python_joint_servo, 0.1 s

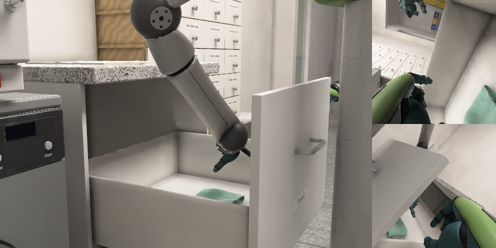R joints 4 58 -55 90 -18 47 41, 320 -188 739, 19 63 -75, 12 75 66, 9, tips 15 30 125, 16 65 125, 6 43 74, -10 40 66, -21 39 60. L joints 33 39 -114 86 100 48 -82, 362 112 629, 68 -7 -73, -29 88 -36, 50, tips 13 -14 124, 22 -113 121, 7 -44 69, -9 -41 61, -22 -40 55. Camera -443 842 923, 79 -59 -17, -60 -80 0
right.servo_j([0.076, 1.018, -0.955, 1.563, -0.316, 0.826, 0.708])
right.gripper.move(0.009)
right.move_thumb(0.015, 0.030, 0.125)
right.move_index(0.016, 0.065, 0.125)
right.move_middle(0.006, 0.043, 0.074)
right.move_ring(-0.010, 0.040, 0.066)
right.move_little(-0.021, 0.039, 0.060)
left.servo_j([0.582, 0.685, -1.988, 1.508, 1.745, 0.836, -1.435])
left.gripper.move(0.050)
left.move_thumb(0.013, -0.014, 0.124)
left.move_index(0.022, -0.113, 0.121)
left.move_middle(0.007, -0.044, 0.069)
left.move_ring(-0.009, -0.041, 0.061)
left.move_little(-0.022, -0.040, 0.055)

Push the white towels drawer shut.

right.servo_j([-0.150, 1.079, -0.820, 1.585, -0.121, 0.880, 0.524])
right.gripper.move(0.006)
right.move_thumb(0.014, 0.030, 0.125)
right.move_index(0.016, 0.064, 0.125)
right.move_ring(-0.010, 0.040, 0.065)
right.move_little(-0.021, 0.040, 0.060)
left.servo_j([0.662, 0.824, -2.005, 1.696, 1.726, 0.774, -1.372])
left.move_thumb(0.013, -0.013, 0.124)
left.move_index(0.022, -0.112, 0.121)
left.move_middle(0.007, -0.044, 0.068)
left.move_ring(-0.010, -0.041, 0.061)
left.move_little(-0.021, -0.040, 0.055)
